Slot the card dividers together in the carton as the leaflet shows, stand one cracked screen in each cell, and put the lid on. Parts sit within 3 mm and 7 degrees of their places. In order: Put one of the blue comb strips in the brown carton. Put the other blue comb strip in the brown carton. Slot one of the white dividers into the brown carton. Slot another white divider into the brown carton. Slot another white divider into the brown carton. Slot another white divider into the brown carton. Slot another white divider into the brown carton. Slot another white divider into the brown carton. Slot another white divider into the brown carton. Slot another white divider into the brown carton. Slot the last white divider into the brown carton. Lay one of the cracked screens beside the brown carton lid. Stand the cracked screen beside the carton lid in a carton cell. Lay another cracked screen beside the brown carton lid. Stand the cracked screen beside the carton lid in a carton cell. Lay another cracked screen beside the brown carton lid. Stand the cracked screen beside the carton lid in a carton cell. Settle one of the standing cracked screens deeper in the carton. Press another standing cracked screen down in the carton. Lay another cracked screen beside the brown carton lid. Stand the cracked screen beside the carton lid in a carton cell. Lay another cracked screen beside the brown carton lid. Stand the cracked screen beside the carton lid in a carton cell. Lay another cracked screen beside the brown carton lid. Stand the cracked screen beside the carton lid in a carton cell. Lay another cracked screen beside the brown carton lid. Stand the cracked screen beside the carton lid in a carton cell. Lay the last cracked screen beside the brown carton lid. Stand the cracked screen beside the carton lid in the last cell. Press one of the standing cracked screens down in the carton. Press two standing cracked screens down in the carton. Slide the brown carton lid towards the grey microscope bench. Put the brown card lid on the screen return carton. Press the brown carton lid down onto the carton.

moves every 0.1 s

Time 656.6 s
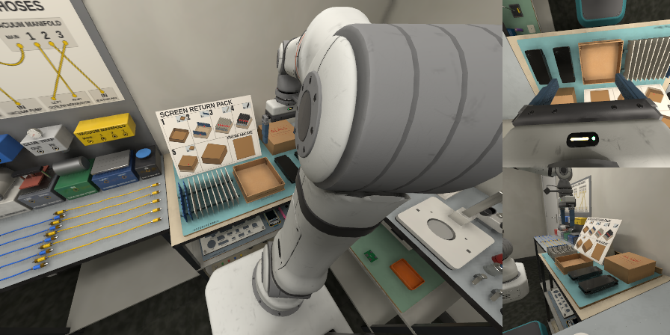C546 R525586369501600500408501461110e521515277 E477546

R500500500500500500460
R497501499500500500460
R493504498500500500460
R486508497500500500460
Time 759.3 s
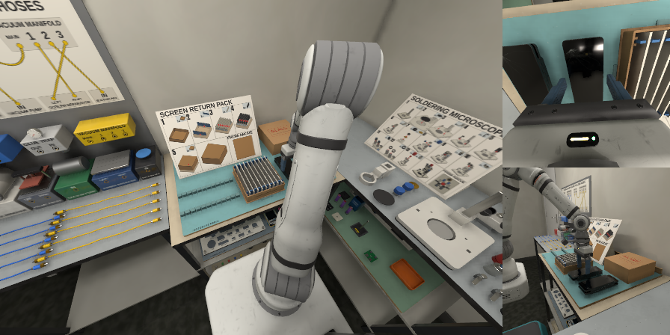C546 R546641386501600500408501461078e530523316 E477546

R500506500
R500507500
R499507500
hold
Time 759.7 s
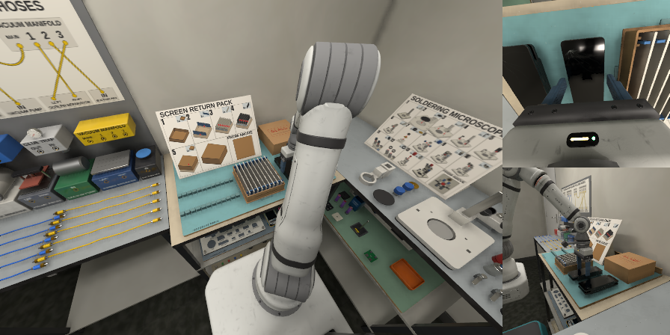C546 R546643386501600499408501461078e530524318 E477546

R500502500
hold
hold
R500500500500500500494
hold
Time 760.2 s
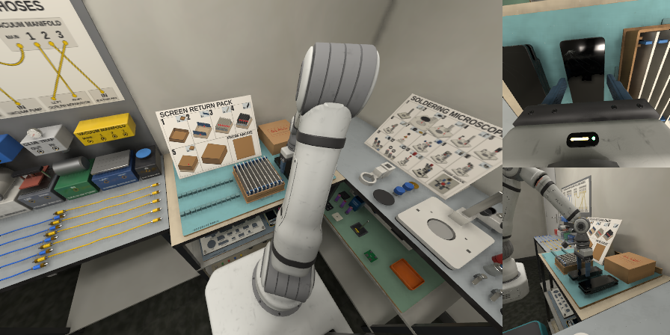C546 R546644386501600500408501461076e530524318 E477546

hold
R500499500500500500494
hold
R500499500500500500494
hold
R500500500500500500494
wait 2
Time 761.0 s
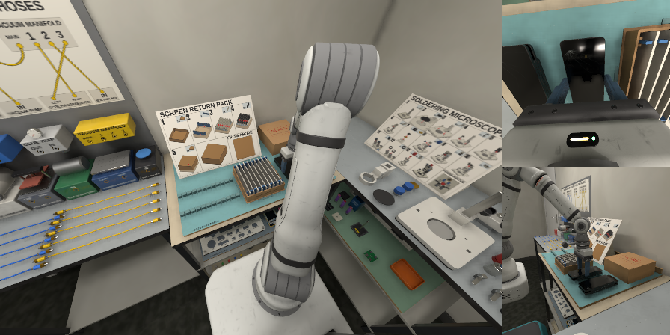C546 R546644386501600500408501461067e530524318 E477546

R500497500
R500494500
R500492500
R500492500
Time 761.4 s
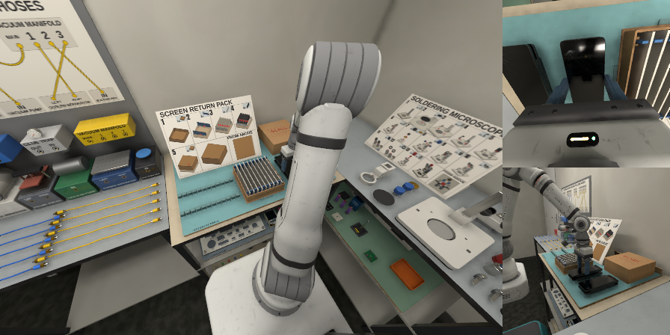C546 R546642386501600499408501461067e530523317 E477546

R501491500
R501492499
R500495499
R500498500
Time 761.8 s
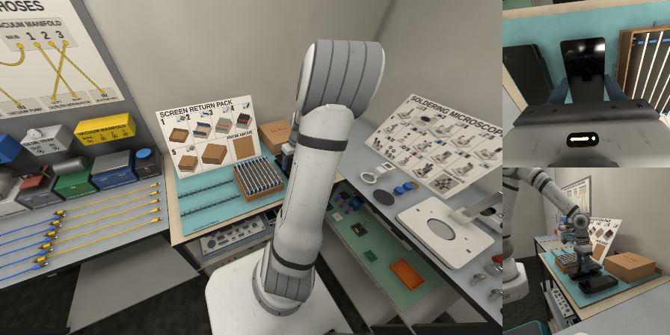C546 R546639385501600499408501461067e530523315 E477546

hold
hold
R500502500
R499505500
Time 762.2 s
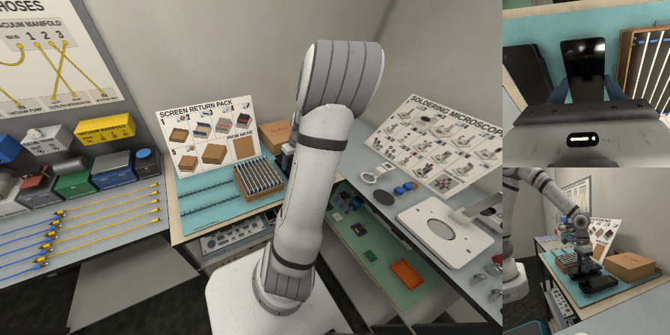C546 R546639386501600499408501461067e530523316 E477546

R499507500
R500507500
R500507500
R500506500
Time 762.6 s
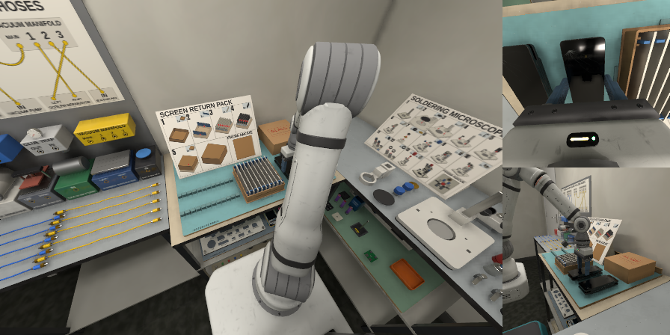C546 R546643386501600499408500461067e530524318 E477546

R500504500501500500500
hold
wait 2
R500500500500500500514
R500500500500500500507
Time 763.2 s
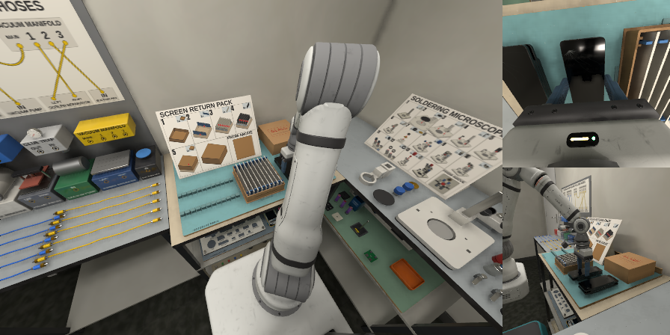C546 R546644386501600500408501461067e530524318 E477546

hold
hold
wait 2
R500498500
R500497500
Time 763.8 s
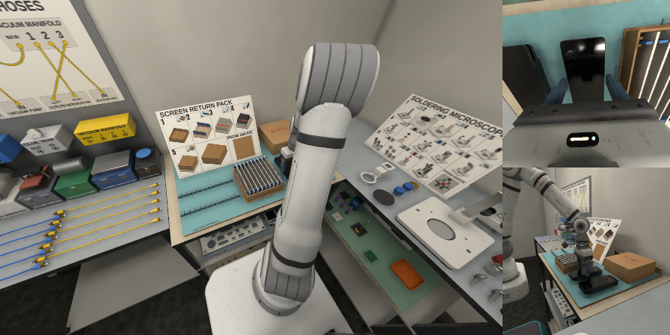C546 R546644386501600500408501461074e530524318 E477546

R500497500
hold
hold
hold
R500500500500500500494
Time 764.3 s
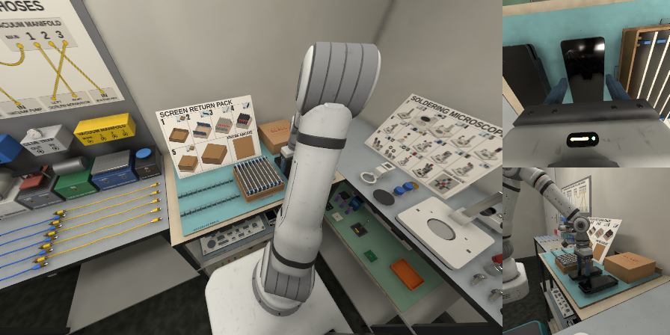C546 R546643386501600500408501461074e530524317 E477546

hold
R500500500500500500494
R500500500500500500494
hold
R500500499500500500494
hold
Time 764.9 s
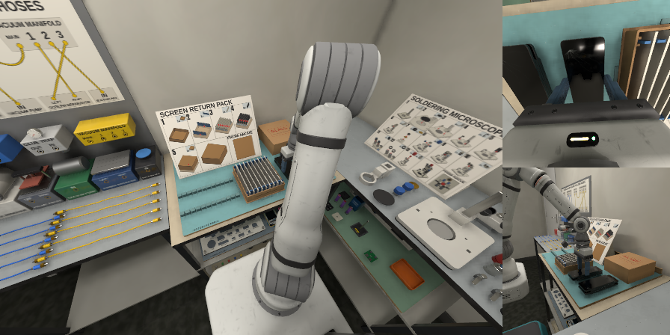C546 R546643386501600500408501461067e530524317 E477546

hold
hold
R500497500
R500494500
R500492501
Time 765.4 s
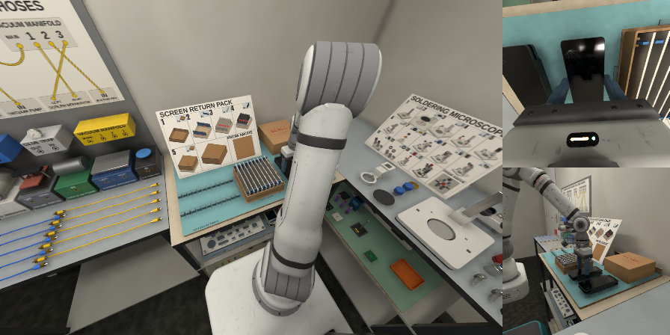C546 R546642385501600500408501461067e530523317 E477546

R500492501
R500492500
R500492499
hold
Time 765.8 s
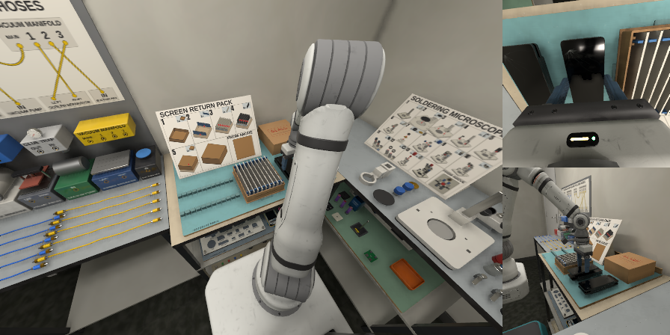C546 R546639386501600500408501461067e530522315 E477546

hold
hold
R500494500
R501487500
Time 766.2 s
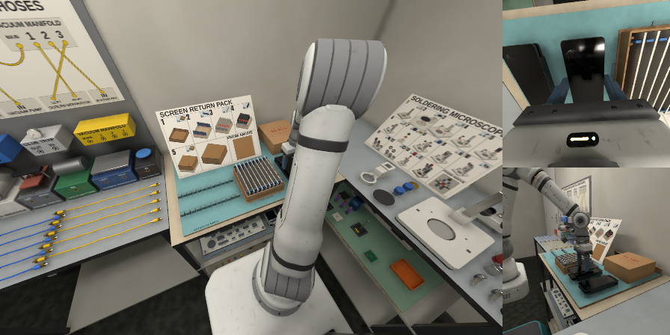C546 R546638385501600500408501461067e530522314 E477546

R501477501
R500471502500501500500
R499474506500506500500
R499483510500512500500
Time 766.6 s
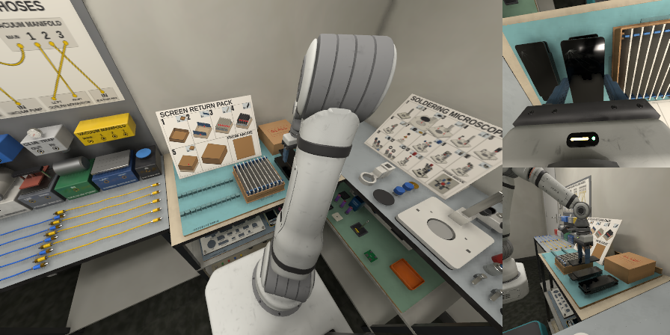C546 R546627387501600500406501466067e529520310 E477546

R500493515500516500500
R500498518500519500500
R499500518500520500500
R499500518500520500500
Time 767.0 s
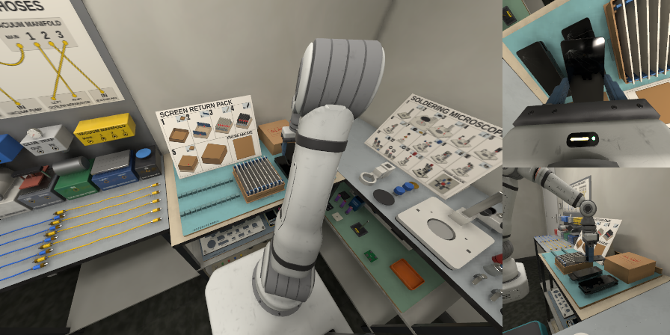C546 R545626394501600500400501493067e529522314 E477546

R499499518500519500500
R499499518500519500500
R500500519500520500500
R500500518501520500500
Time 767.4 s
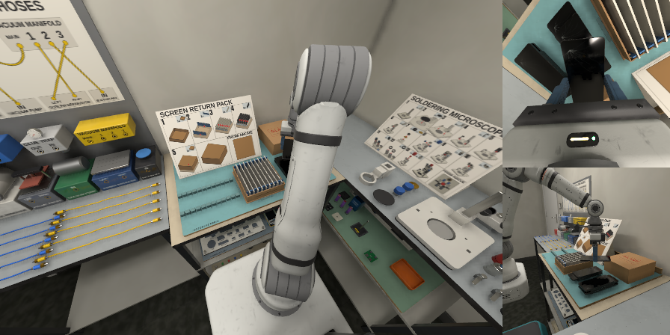C546 R545626402501600499402501521067e530525320 E477546

R500500518501520500500
R499499518500520500500
R499500518500519501500
R499500518500519500500
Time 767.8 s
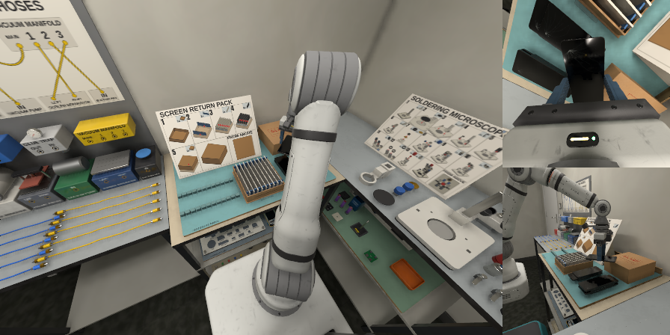C546 R544626409500600499412500547067e530528326 E477546

R499499518501520500500
R499500519501520500500
R500500519500519500500
R499500518500519500500
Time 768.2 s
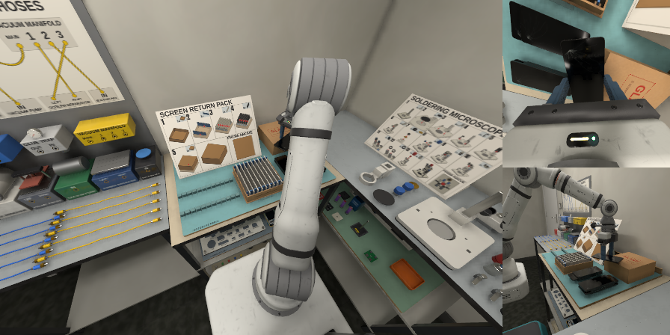C546 R544626417500600499429501570067e530531332 E477546

R499500518500520500500
R499500518501520500500
R500500517500518500500
R499500515500516500500
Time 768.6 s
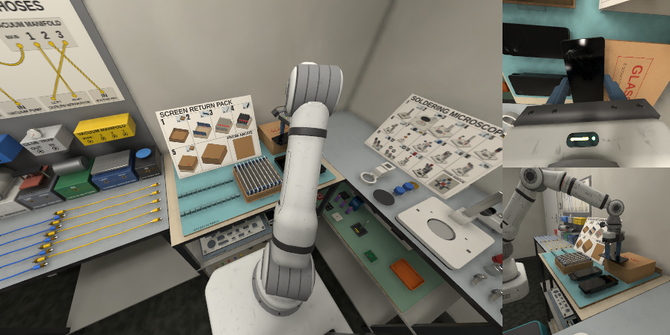C546 R543626424500600499448501585067e531535338 E477546

R500502512500513500500
R500504508501509500500
R500507504501505500500
R500508501500502500500
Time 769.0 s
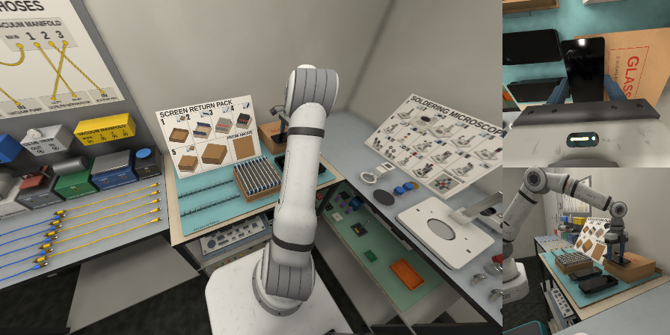C546 R543628427500600500461500592067e531538341 E477546

R500506500
hold
hold
hold
R500501500
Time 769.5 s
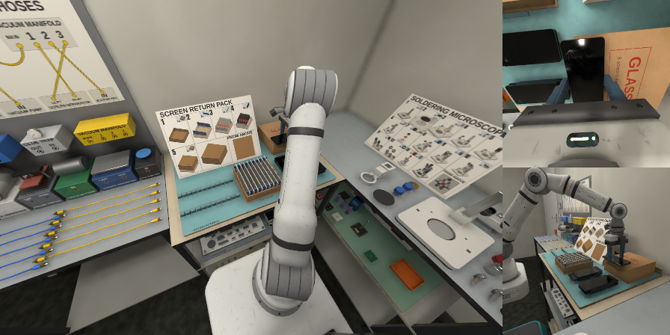C546 R543629427500600499460501592067e531538341 E477546

R500503500
R500505500
R500505500
hold
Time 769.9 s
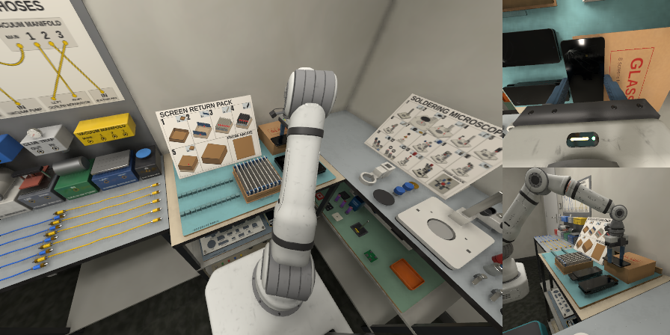C546 R543631428500600499460501592067e531539342 E477546

hold
R500501500500501500514
R500501500500501500510
R500501500500500500500
hold
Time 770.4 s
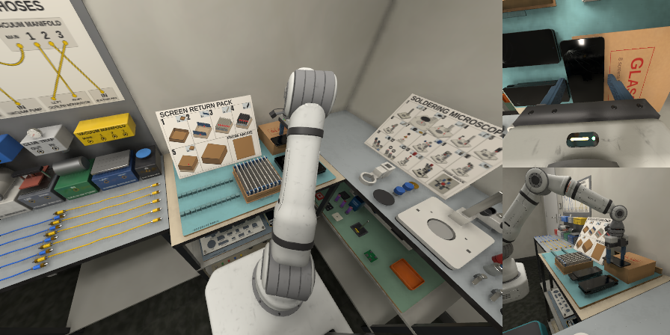C546 R543632428500600499461501592080e531539342 E477546

R500499500
hold
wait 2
R500497500502500501500
R500495500504500502500
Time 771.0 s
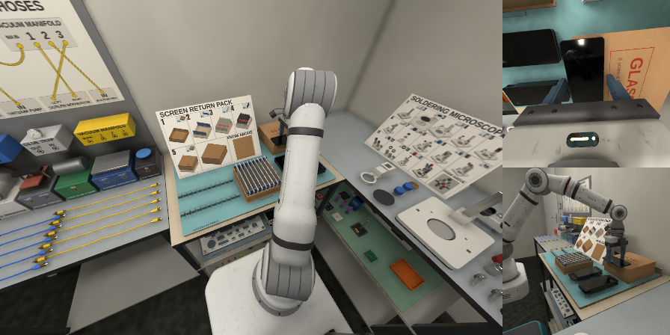C546 R543631428500600500461500592077e531539342 E477546

R501492498508500503500
R502492497511500504500
R502494496514500506500
R502497495515500507500
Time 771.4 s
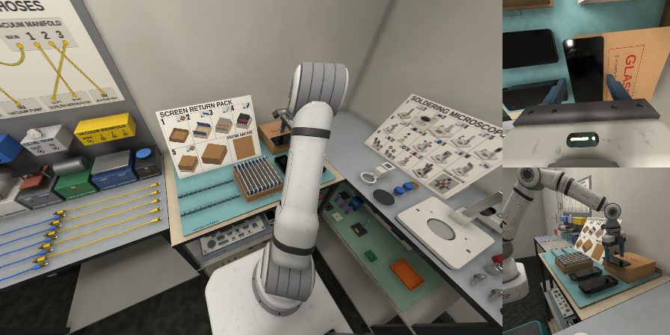C546 R544628427494599514461484591077e532533335 E477546

R502498494516500507500
R502497494516500507500
R502498494517500507500
R502500495517500507500
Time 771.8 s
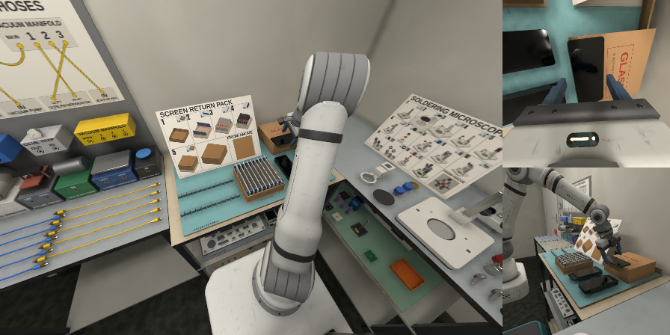C546 R544628424484592537464460584077e534528325 E477546

R502500495516500507500
R502500495516500507500
R502500495516500507500
R502500495517500507500
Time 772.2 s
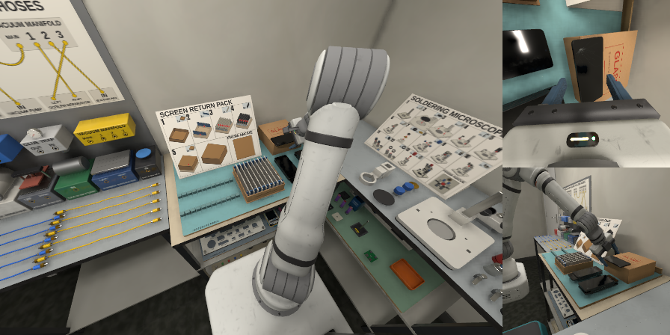C546 R545628422475579556469439573077e536525320 E477546

R502500496517500507500
R502501497517500507494
R501500498517500507500
R501501498517500507500
